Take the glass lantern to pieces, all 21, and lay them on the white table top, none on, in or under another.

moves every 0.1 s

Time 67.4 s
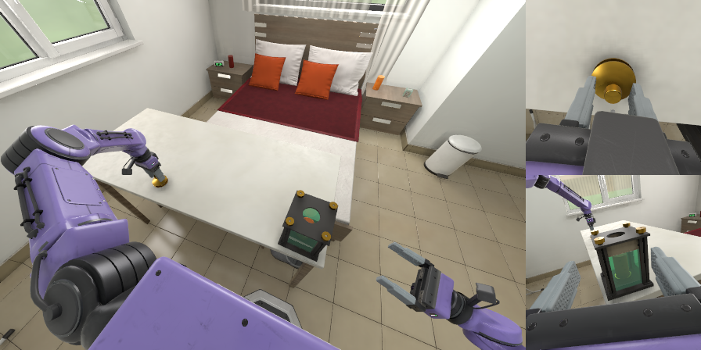C550 R580624283422497563563500578094e615592172 L377662381500600500591500459046e396560314

L501485499
L502469499
L506458498500501500500
L517455492500505500500
L529461485500509501500
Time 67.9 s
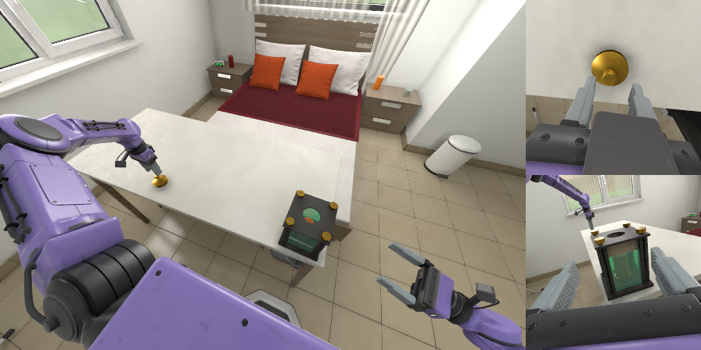C550 R580624283422496563563500578094e615592172 L380649380500600501590500457046e395550310

L540471479499512501500
L547479477499515500500
L550485475499516500500e522461492
L552488474499517500500e528461494
L552487473499516500500e532463495
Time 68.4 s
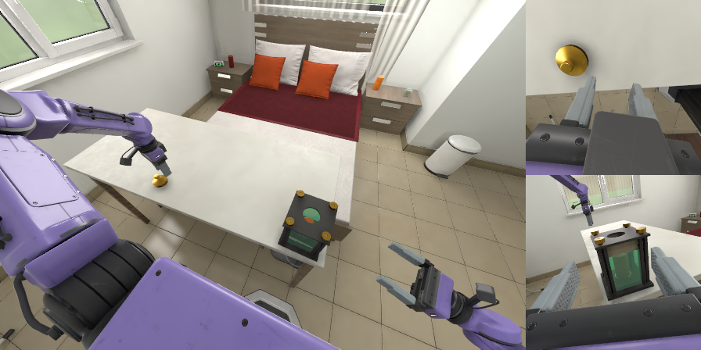C550 R580624283422497563563500578094e615592172 L400639370499600501579501438046e403531304

L554486474499517499500e530467493
L554486474499517499500e526472490
L554487474499517499500e522477489
L554488475499517500500e518480488
L554489475499518500500e517482489
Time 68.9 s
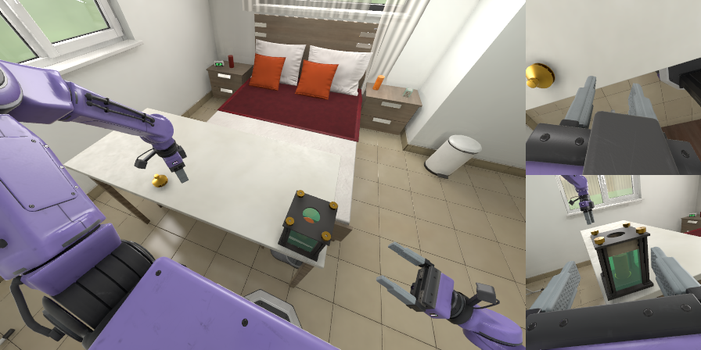C550 R580624283422496563563500578094e615592172 L424633359499600501560501420046e414518300

L555489474499518500500
L555490473499518499500
L554489473500517499500
L554488474500517499500
L554488475500517500500
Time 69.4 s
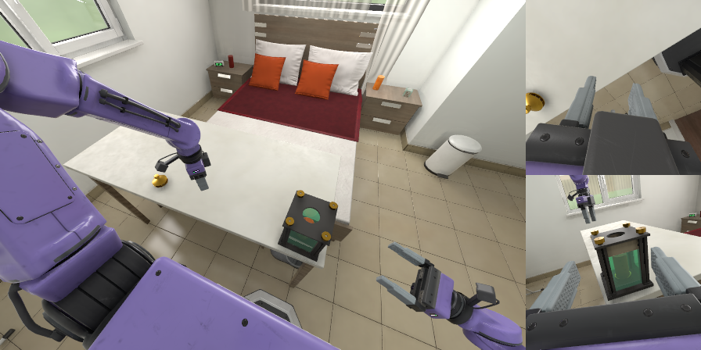C550 R580624283422496563563500578094e615592172 L446628349499600501539501408046e423512295

L555488475499518500500
L554487474499518500500e513494496
L553486473499517499500e507496497
L553486473499517499500e509497498
L553486473499517499500e515496499
